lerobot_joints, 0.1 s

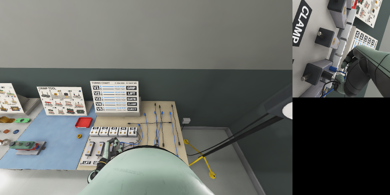R joints -79 -14 103 -71 -91 15, 355 199 85, 58 -71 -41, 77 63 0, 12, tips 22 34 129, 24 76 130, 8 53 90, -13 49 79. Torso joints 705. Base. Head 0 49. Camera 108 0 903, 66 0 -75, 0 -100 0
{"j1.pos": -79.3, "j2.pos": -13.5, "j3.pos": 103.3, "j4.pos": -70.9, "j5.pos": -90.5, "j6.pos": 15.2, "grip.pos": 10, "thumb_x.pos": 22.3, "thumb_y.pos": 33.7, "thumb_z.pos": 128.9, "index_x.pos": 23.7, "index_y.pos": 76.4, "index_z.pos": 130.3, "middle_x.pos": 8.2, "middle_y.pos": 52.7, "middle_z.pos": 89.8, "ring_x.pos": -13.3, "ring_y.pos": 48.7, "ring_z.pos": 79.4, "t1.pos": 705.0, "forward.pos": 0.0, "left.pos": 0.0, "turn_left.pos": 0.0, "pan.pos": 0.1, "tilt.pos": 48.8}

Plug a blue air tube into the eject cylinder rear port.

{"j1.pos": -81.2, "j2.pos": -12.6, "j3.pos": 103.7, "j4.pos": -71.1, "j5.pos": -92.8, "j6.pos": 14.6, "grip.pos": 10, "thumb_x.pos": 23.3, "thumb_y.pos": 34.4, "thumb_z.pos": 129.0, "index_x.pos": 23.9, "index_y.pos": 76.4, "index_z.pos": 130.2, "middle_x.pos": 8.2, "middle_y.pos": 52.8, "middle_z.pos": 89.9, "ring_x.pos": -13.3, "ring_y.pos": 48.7, "ring_z.pos": 79.5, "t1.pos": 705.0, "forward.pos": 0.2, "left.pos": 0.0, "turn_left.pos": 0.0, "pan.pos": 0.1, "tilt.pos": 48.8}
